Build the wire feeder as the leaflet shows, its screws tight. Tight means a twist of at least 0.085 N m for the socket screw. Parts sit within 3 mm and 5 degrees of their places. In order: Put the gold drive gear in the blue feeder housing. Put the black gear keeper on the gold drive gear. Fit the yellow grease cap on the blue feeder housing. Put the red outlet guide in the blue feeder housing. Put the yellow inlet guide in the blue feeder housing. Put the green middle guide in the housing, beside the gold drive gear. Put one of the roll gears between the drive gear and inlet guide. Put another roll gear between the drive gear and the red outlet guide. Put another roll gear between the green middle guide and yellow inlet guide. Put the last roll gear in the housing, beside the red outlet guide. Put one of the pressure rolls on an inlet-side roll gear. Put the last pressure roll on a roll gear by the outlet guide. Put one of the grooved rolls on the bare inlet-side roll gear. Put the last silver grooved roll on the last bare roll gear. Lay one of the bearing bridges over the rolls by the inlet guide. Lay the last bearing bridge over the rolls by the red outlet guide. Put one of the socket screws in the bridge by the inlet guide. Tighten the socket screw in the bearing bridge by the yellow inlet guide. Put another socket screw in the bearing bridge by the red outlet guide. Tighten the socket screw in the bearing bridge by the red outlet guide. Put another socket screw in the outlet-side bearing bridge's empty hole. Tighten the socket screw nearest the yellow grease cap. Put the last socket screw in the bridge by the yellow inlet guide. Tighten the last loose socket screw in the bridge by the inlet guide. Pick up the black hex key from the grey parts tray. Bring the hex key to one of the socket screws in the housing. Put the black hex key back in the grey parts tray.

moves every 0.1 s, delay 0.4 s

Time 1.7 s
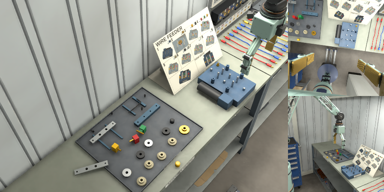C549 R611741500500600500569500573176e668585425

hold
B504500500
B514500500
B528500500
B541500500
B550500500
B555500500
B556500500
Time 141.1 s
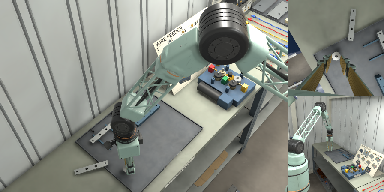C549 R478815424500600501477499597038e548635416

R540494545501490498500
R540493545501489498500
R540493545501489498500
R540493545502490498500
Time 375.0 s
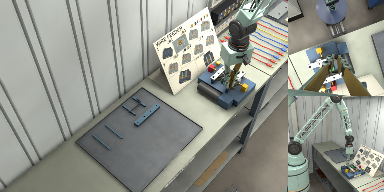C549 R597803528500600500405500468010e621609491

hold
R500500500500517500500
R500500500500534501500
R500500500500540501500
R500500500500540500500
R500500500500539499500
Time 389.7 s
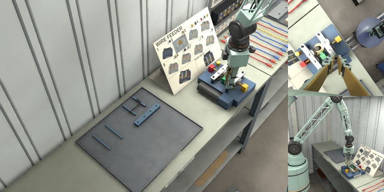C549 R597803528500600500512500401015e620609492

R500500500500461500500
R500500500500461500500
R500500500500461500500
R500500500500460500500
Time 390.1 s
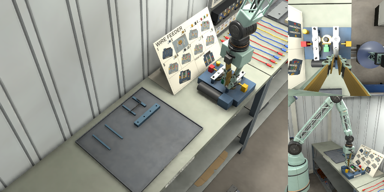C549 R597803528500600500567500426015e621609492

R500500500500460500500
R500500500500461500500
R500500500500461499500
R500500500500461499500
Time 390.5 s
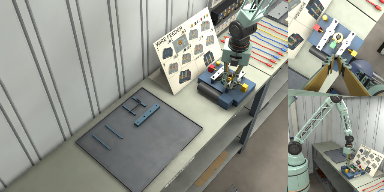C549 R597803528500600500597500477015e621609492

R500500500500461500500
R500500500500460500500
R500500500500460500500
R500500500500461500500
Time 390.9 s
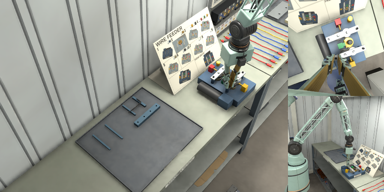C549 R597803528500600500593500538015e621609492

R500500500500461500500
R500500500500461500500
R500500500500461500500
R500500500500461500500
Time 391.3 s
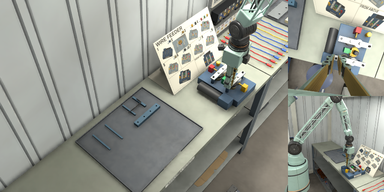C549 R597803528500600500554500584015e621609491

R500500500500460500500
R500500500500460500500
R500500500500461500500
R500500500500461500500
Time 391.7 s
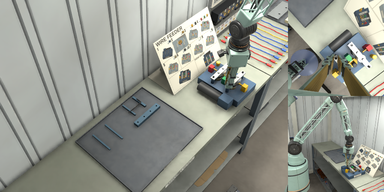C549 R597803528500600500496500600015e621609492

R500500500500461500500
R500500500500461500500
R500500500500461500500
R500500500500460500500
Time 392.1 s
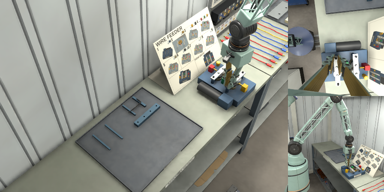C549 R597803528500600500439500579015e621609492

R500500500500460500500
R500500500500461500500
R500500500500466500485
R500500500500481500500
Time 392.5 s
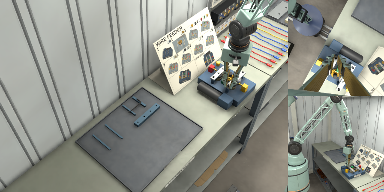C549 R597803528500600500405500530015e621609492

hold
R500500500500500500500
hold
hold
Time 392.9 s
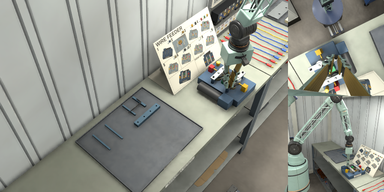C549 R597803528500600500402500478015e621609492

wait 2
R500500500500517500500
R500500500500534500500
R500500500500540500500
R500500500500540500500
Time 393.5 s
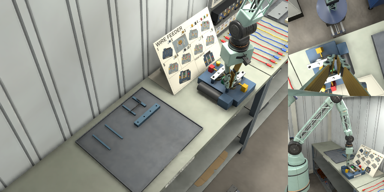C549 R597803528500600500405500468008e621609492

R500500500500539500500
R500500500500539500500
R500500500500539500500
R500500500500539500500
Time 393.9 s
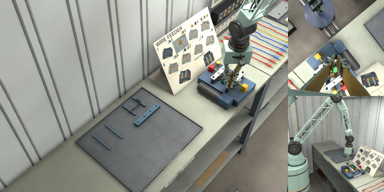C549 R597803528500600500400500509008e621609492

R500500500500539500500
R500500500500539500500
R500501500500540500500
R500501500500540500500
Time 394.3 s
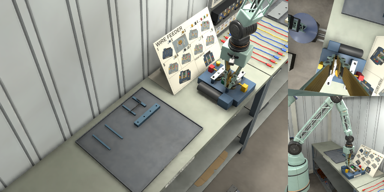C549 R597803528500600500423500564008e621609492

R500501500500539500500
R500501500500539500500
R500501500500540500500
R500501500500540500500
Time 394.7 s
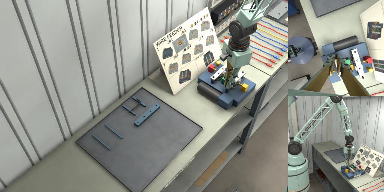C549 R597803528500600500474500597008e621609492

R500501500500539500500
R500501500500539500500
R500501500500539500500
R500501500500539500500
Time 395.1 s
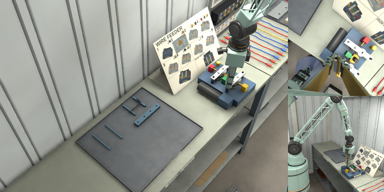C549 R597804528500600500535500594008e621609492

R500501500500539500500
R500501500500540500500
R500501500500540500500
R500501500500539500500
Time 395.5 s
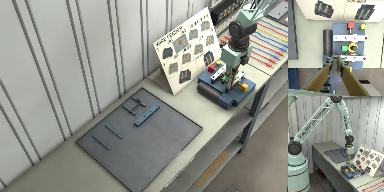C549 R597804528500600500582500557008e620609492

R500501500500539500500
R500501500500540500500
R500501500500540500500
R500501500500539500500
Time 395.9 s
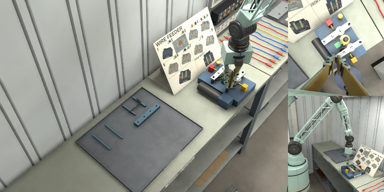C549 R597804528500600500600500499008e620609492

R500501500500539500500
R500501500500539500500
R500501500500539500500
R500501500500540500500
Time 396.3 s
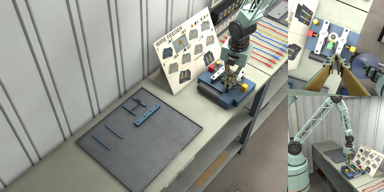C549 R597804528500600500581500441008e620609492

R500501500500540500500
R500501500500539500500
R500501500500539500500
R500501500500540500500
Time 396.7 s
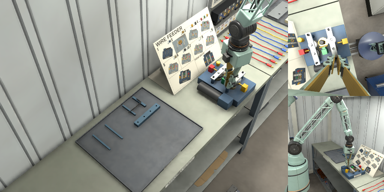C549 R597804528500600500533500406008e620609492

R500501500500540500500
R500501500500534500510
R500501500500519500506
hold
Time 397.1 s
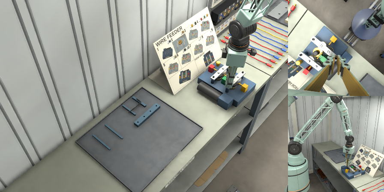C549 R597804528500600500473500404008e621609492

hold
hold
hold
R499500500501482500500
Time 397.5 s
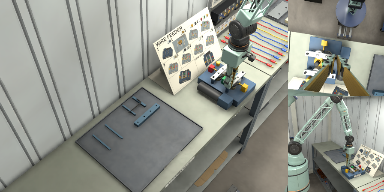C549 R597804528500600499431500427014e621609492

R499500500500465500500
R500500500500460500500
R501500501500460500500
R500500500500461500500
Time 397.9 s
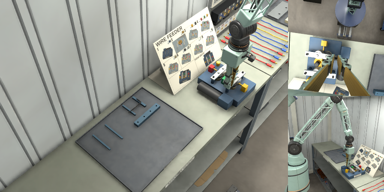C549 R597804528500600500431500427015e621609492

R499500500500461500500
R500500500500460500500
R500500500500460500500
R500500500500461500500
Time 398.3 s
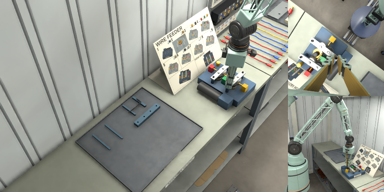C549 R597804529500600500482500402015e621609492

R500500500500461500500
R500500500500461500500
R500500500500461500500
R500500500500460500500
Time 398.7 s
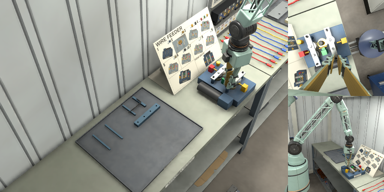C549 R597804529500600500542500409015e621609492

R500500500500460500500
R500500500500461500500
R500500500500461500500
R500500500500461500500
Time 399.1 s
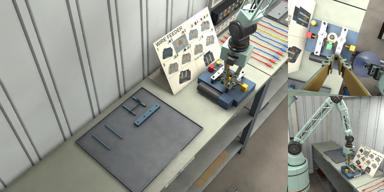C549 R597804529500600500586500449015e621609492

R500500500500461500500
R500500500500460500500
R500500500500460500500
R500500500500461500500
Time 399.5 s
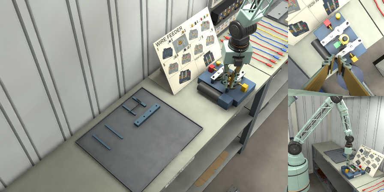C549 R597804529500600500600500508015e621609492

R500500500500461500500
R500500500500461500500
R500500500501461500500
R500500500501460500500
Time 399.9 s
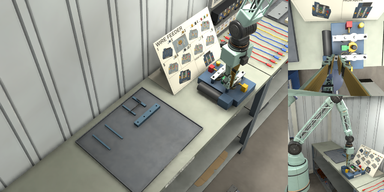C549 R597804529500600500581500558015e621609492

R500500500500460500500
R500500500500461500500
R500500500500461500500
R500499500500461500500
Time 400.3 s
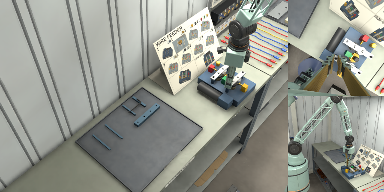C549 R597804529500600500526500597015e620609492

R500500500500461500500
R500500500500461500500
R500500500500460500500
R500500500500460500500
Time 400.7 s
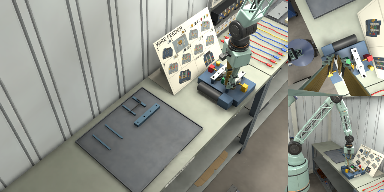C549 R597804528500600500466500594015e621609492

R500500500500461500500
R500500500500461500500
R500500500500461500500
R500500500500461500500
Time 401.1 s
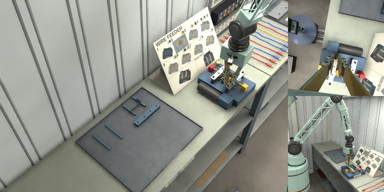C549 R597804529500600500418500557015e621609492

R500500500500465500485
R500500500500481500500
R500500500500495500500
hold
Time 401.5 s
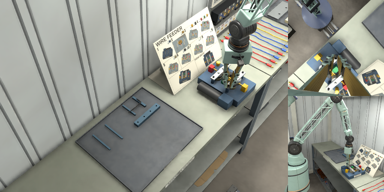C549 R597804528500600500400500507015e621609492

hold
hold
hold
hold
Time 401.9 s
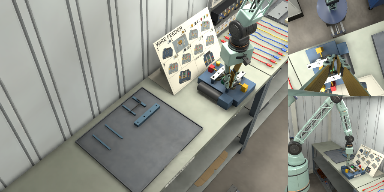C549 R597804529500600500406500467008e621609492

R500500500500517500500
R500500500500534500500
R500500500500540500500
R499500500500540500500
R499500500500540500500
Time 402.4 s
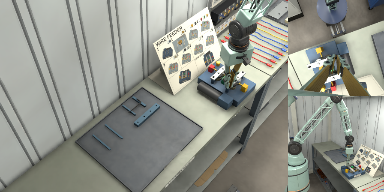C549 R597804529500600500404500471007e620609492

R499500500501539500500
R499500500501539500500
R499500500500539501500
R499500500499539502500
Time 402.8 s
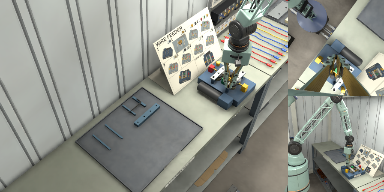C549 R597804529500600500405500531007e621609492

R500500500500540501500
R500500500501540498500
R499500500500539499500
R499500500498539503500
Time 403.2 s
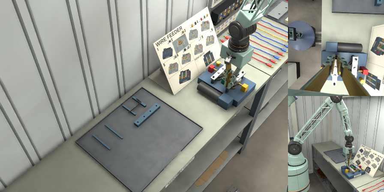C549 R597804528501600501434500575007e620609491

R499500500499540502500
R500501500502539498500
R500501500501538497500
R499501500499539502500
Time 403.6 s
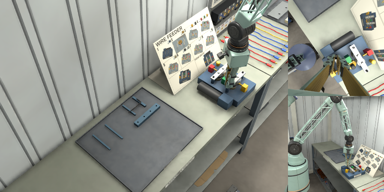C549 R597804528501600499497501600008e619609491

R499501500499540504500
R500501500502540499500
R500501500502539497500
R499502500499538501500
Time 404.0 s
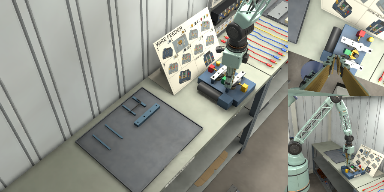C549 R597803528502600500554499584008e619609491

R499502500498541504500
R500502500501540501500
R500502500502539498500
R499502500500539500500
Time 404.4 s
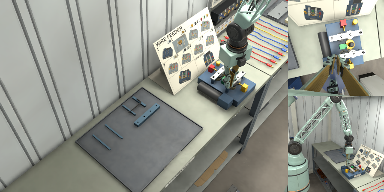C549 R597803528502600501593497537007e619609490

R499502500497539502500
R500502500500540501500
R500502500502540498500
R499502500501539499500
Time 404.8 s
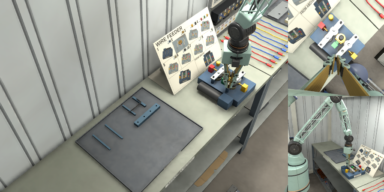C549 R597803528501600502597499477007e620609491

R499502500498539503500
R499502500499540503500
R500502500502540499500
R500502500501539497500
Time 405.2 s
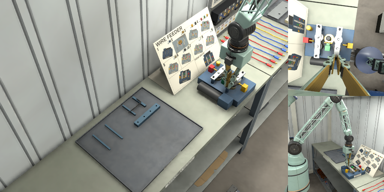C549 R597803528502600502566500425007e619609491

R499502500499538501500
R499502500498540504500
R500502500501540500500
R500502500502539497500
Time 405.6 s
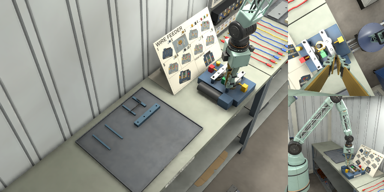C549 R597803528502600502511502401008e620609491

R499502500500534500510
R499502500498520504507
hold
hold
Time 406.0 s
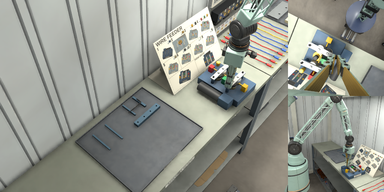C549 R597803528502600501451502413008e621609492

hold
hold
hold
hold
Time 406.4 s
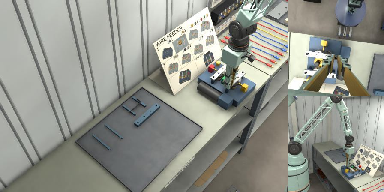C549 R597804529500600500431500427015e620609492

R500500500500483500500
R500500500500466500500
R500501500500461500500
R500501500500461500500
R500500500500461500500
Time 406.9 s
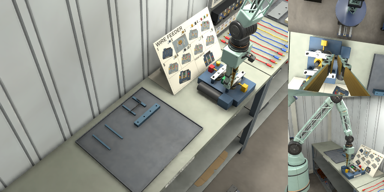C549 R597804529500600500432500427015e621609492

R500500500500461499500
R500500500500461499500
R500501500500461500500
R500500500500461500500
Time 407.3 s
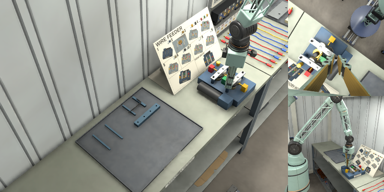C549 R597804528499600500480500402015e621609492

R500500500500461500500
R500501500500461500500
R501501500500461500500
R500500500500461500500
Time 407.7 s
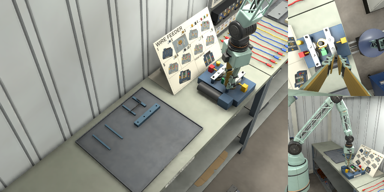C549 R597804528500600500540500408015e620609492

R500500500500461500500
R500500501500461500500
R500501500500461500500
R500501500500461499500
